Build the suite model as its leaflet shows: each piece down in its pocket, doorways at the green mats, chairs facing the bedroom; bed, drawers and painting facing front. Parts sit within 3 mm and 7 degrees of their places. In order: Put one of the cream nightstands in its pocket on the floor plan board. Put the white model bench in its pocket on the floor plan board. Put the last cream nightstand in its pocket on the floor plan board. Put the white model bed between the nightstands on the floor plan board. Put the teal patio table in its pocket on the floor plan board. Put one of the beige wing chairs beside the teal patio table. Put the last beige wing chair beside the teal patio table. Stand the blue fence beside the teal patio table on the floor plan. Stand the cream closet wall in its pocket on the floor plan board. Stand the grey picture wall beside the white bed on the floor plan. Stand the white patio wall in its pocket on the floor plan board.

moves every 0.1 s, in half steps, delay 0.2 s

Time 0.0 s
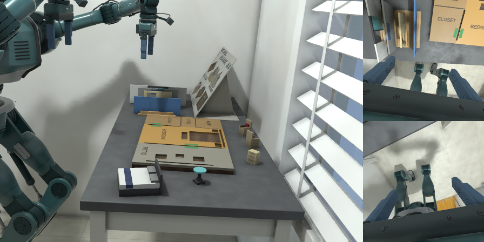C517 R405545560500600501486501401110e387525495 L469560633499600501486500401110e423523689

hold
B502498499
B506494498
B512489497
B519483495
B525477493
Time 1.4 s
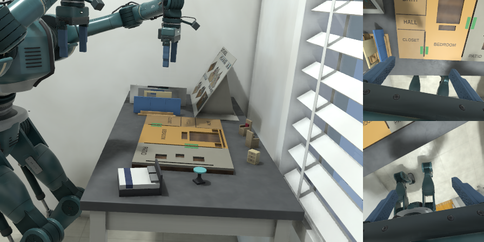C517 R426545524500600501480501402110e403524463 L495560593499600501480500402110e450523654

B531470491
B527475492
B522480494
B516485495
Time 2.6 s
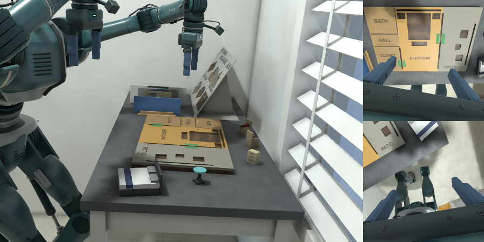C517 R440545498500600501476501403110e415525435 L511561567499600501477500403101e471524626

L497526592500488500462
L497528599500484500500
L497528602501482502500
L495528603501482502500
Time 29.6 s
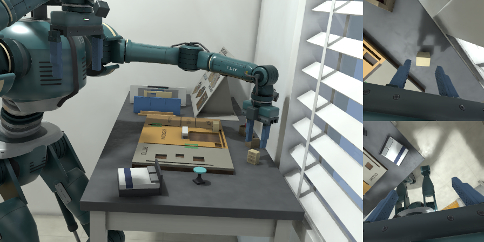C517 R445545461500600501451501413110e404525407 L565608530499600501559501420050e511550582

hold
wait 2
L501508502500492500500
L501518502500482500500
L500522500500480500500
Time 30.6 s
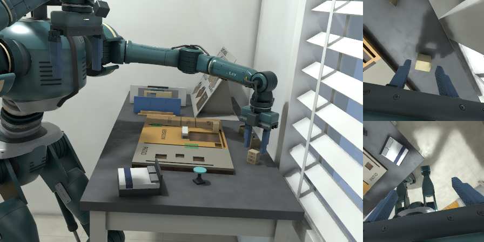C517 R445545461501600501451501413110e404525407 L565613531499600501571501430050e511552582

L500526500
L500516500
hold
hold
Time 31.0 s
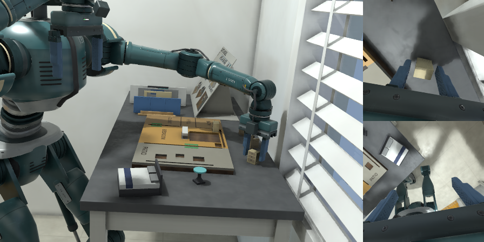C517 R445545461500600501451501413110e404525407 L565620531499600501572501431050e511555581

L500498500500502500471
hold
hold
hold
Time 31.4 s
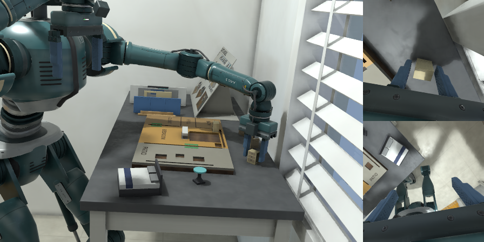C517 R445545461500600501451501413110e404525407 L565620531499600501571501430043e511556581

hold
hold
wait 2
L498482501
L492464505
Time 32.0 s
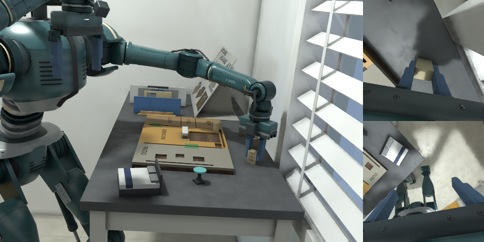C517 R445545461500600501451501413110e404525407 L565620531499600501571501430031e511555581

L474456515
L457458525
L450464530
L449474528
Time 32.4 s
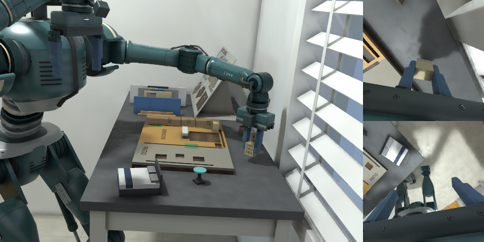C517 R445545461500600501451501413110e404525407 L561613533500600501571501430031e511553586

L456482524
L467486519
L483492511
L493498504
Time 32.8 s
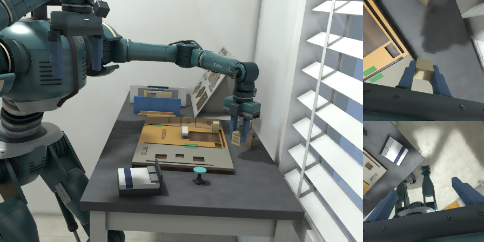C517 R445545461500600501451501413110e404525407 L551607538500600501571501430031e508550598

hold
hold
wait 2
R500496500 L500496500
R500482500e500482500 L500482500e500480500
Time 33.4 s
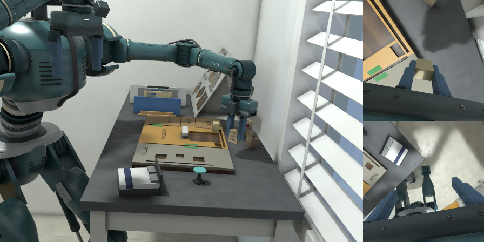C517 R445545461500600501451501413110e404525407 L550607539499600501571501430031e507550601

R500466500e500464500 L500466500e500462500
R500454500e500454500 L500454500e500452500
R500452500e500454500 L500452500e500454500
R500456500e500456500 L502454499e500456500
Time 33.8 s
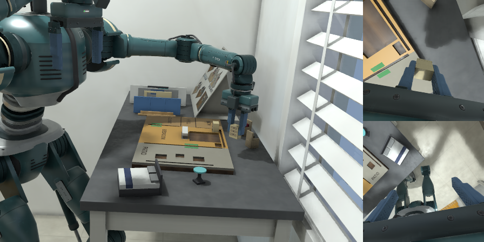C517 R445539461501600501451501413110e404521407 L550601539499600501571501430031e507546601

R500466500e499464498 L500466500e500462500
R500484500e499480498 L500484500e500478500
hold
hold
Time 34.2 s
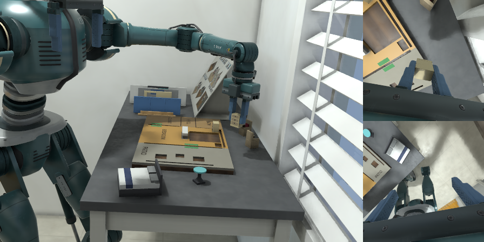C517 R445531461501600501451501413110e404511407 L550593539499600501571501430031e507536601

R500498500
hold
hold
L493506507500508500500
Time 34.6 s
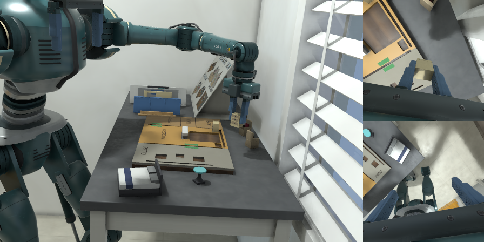C517 R445531461500600501451501413110e404511407 L550593539499600501571501430031e507536600

L485514517500518500500
L480522525500530500500
L477524527500540500500
L475526528500550500500
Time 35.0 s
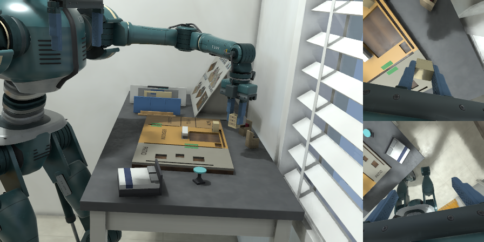C517 R445531461500600501451501413110e404511407 L548595542499600501565501424031e507536603

L475530531500556500500
L476532530498556501500
L478532526498552501500
L482534521501544502500
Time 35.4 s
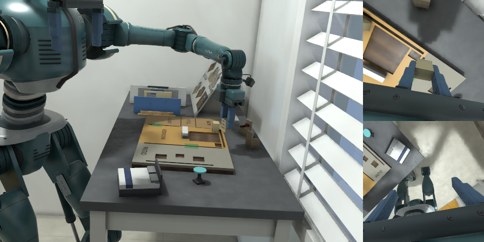C517 R445531461500600501451501413110e404511407 L542601548499600501531501405031e503538610

L488534515500534500500
L491534508500522500500
L497532502500510500500
L500522500
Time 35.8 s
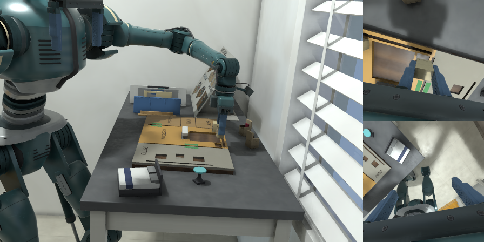C517 R445531461500600501451501413110e404511407 L539608552499600500502500400031e501540614

hold
hold
hold
hold
hold
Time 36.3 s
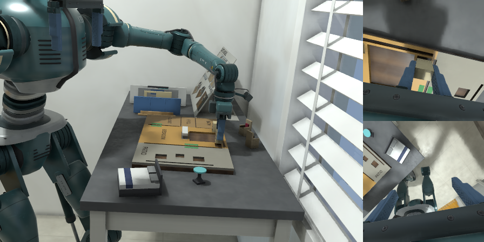C517 R445531461500600501451501413110e404511407 L539612552499600500500500400031e501541614

L500502500500502500500
L500506500
L500508500
L500510500
L500510500
L500510500
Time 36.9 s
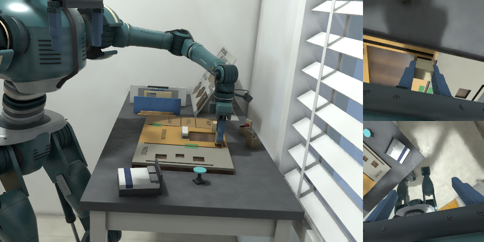C517 R445531461500600501451501413110e404511407 L539613552499600500499500400031e501542614

L499508498
L499508498
L500510500
L500510500
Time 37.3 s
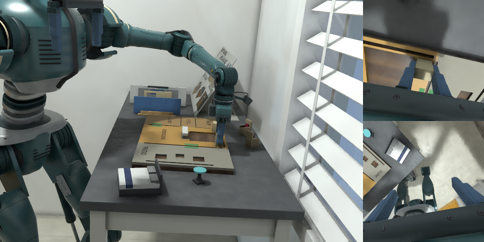C517 R445531461500600501451501413110e404511407 L539615552499600500499500400031e501542614

L500506500
hold
hold
L500504500500500500515
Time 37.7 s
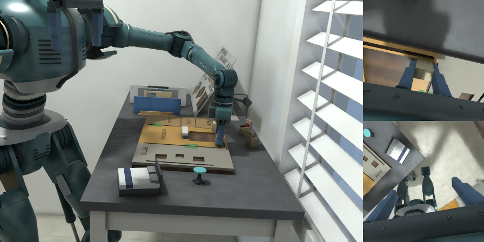C517 R445531461501600501451501413110e404511407 L539616552499600501499501400031e501543614

L500504500500500500511
L500502500
hold
L500492500
